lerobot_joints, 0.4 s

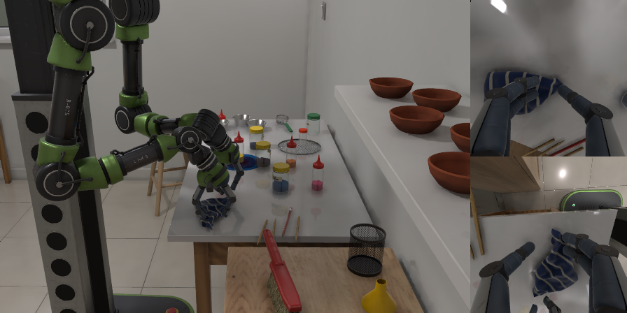R joints -30 -23 125 -17 -66 -152, 350 -97 53, 0 1 -100, -100 -8 0, 43, tips 0 -30 146, 12 30 146, -12 30 147. L joints -37 -14 117 -37 -88 -114, 371 88 45, 0 0 -100, 83 55 0, 29, tips 0 23 145, 12 -22 146, -12 -23 146. Torso joints 618. Base. Camera 507 -1347 728, -7 93 -37, 100 7 -1
{"right_j1.pos": -30.4, "right_j2.pos": -22.8, "right_j3.pos": 125.3, "right_j4.pos": -17.4, "right_j5.pos": -66.4, "right_j6.pos": -152.4, "right_grip.pos": 34, "right_thumb_x.pos": 0.0, "right_thumb_y.pos": -30.5, "right_thumb_z.pos": 145.8, "right_index_x.pos": 11.5, "right_index_y.pos": 29.7, "right_index_z.pos": 146.5, "right_middle_x.pos": -11.5, "right_middle_y.pos": 29.8, "right_middle_z.pos": 146.7, "left_j1.pos": -36.5, "left_j2.pos": -14.0, "left_j3.pos": 117.2, "left_j4.pos": -37.1, "left_j5.pos": -87.7, "left_j6.pos": -113.6, "left_grip.pos": 23, "left_thumb_x.pos": 0.0, "left_thumb_y.pos": 23.1, "left_thumb_z.pos": 145.4, "left_index_x.pos": 11.5, "left_index_y.pos": -22.2, "left_index_z.pos": 146.5, "left_middle_x.pos": -11.5, "left_middle_y.pos": -23.3, "left_middle_z.pos": 146.2, "t1.pos": 617.7, "forward.pos": 0.0, "left.pos": 0.0, "turn_left.pos": 0.0}

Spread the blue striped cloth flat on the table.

{"right_j1.pos": -30.4, "right_j2.pos": -22.8, "right_j3.pos": 125.3, "right_j4.pos": -17.4, "right_j5.pos": -66.4, "right_j6.pos": -152.3, "right_grip.pos": 34, "right_thumb_x.pos": 0.0, "right_thumb_y.pos": -29.8, "right_thumb_z.pos": 145.8, "right_index_x.pos": 11.5, "right_index_y.pos": 29.4, "right_index_z.pos": 146.4, "right_middle_x.pos": -11.5, "right_middle_y.pos": 29.5, "right_middle_z.pos": 146.6, "left_j1.pos": -37.9, "left_j2.pos": -11.5, "left_j3.pos": 112.9, "left_j4.pos": -38.5, "left_j5.pos": -89.9, "left_j6.pos": -107.7, "left_grip.pos": 16, "left_thumb_x.pos": 0.0, "left_thumb_y.pos": 19.6, "left_thumb_z.pos": 144.3, "left_index_x.pos": 11.5, "left_index_y.pos": -19.3, "left_index_z.pos": 145.8, "left_middle_x.pos": -11.5, "left_middle_y.pos": -19.2, "left_middle_z.pos": 145.8, "t1.pos": 617.7, "forward.pos": 0.0, "left.pos": -0.1, "turn_left.pos": 0.0}
